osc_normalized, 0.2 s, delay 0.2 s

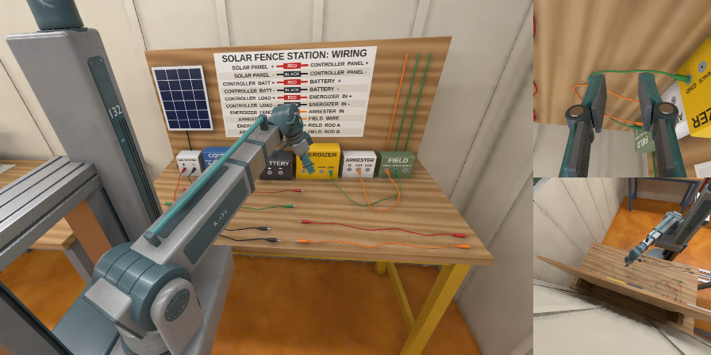R 366 577 172, 36 13 -92, -35 94 0, 28. Base. Camera 335 -264 673, -13 83 -54, 99 12 -5

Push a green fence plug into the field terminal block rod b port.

[-0.133, -0.039, -0.244, -0.006, 0.006, -0.113, 0.42, 0.000, 0.000, 0.000]
